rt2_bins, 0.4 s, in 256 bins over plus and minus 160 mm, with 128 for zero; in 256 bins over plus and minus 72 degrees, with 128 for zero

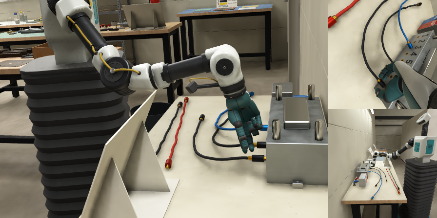R 493 -546 83, 13 -59 -80, 29 79 -54, 30, tips 15 24 124, 24 69 125, 6 70 125, -10 40 66, -21 39 59. Base. Camera 298 -1586 521, -1 96 -29, 100 -2 -9

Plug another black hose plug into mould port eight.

0 103 134 142 129 128 64 176 128 128 128 128 128 128 128 128 128 128 128 128 128 128 128 128 128 128
